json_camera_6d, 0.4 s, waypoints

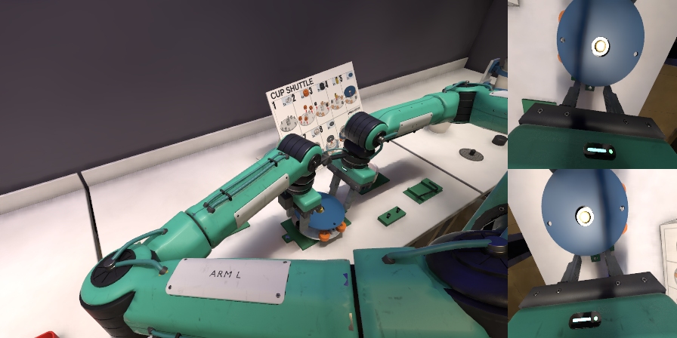R 233 82 758, -11 81 57, -50 -54 68, 45. L 109 126 702, 9 75 66, 51 54 -67, 44. Base. Camera 1471, 0 -77 -64
{"right": {"position": [0.233, 0.082, 0.758], "rotation": [-0.858, 0.216, -0.467, -0.503, -0.539, 0.675], "gripper": 0.045}, "left": {"position": [0.109, 0.126, 0.702], "rotation": [0.858, -0.394, 0.329, 0.506, 0.538, -0.675], "gripper": 0.044}, "base": [0.000, 0.000, 0.000]}

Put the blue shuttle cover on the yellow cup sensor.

{"right": {"position": [0.229, 0.083, 0.756], "rotation": [-0.855, 0.196, -0.481, -0.503, -0.539, 0.676], "gripper": 0.044}, "left": {"position": [0.115, 0.124, 0.704], "rotation": [0.856, -0.413, 0.311, 0.505, 0.540, -0.673], "gripper": 0.044}, "base": [0.000, 0.000, 0.000]}
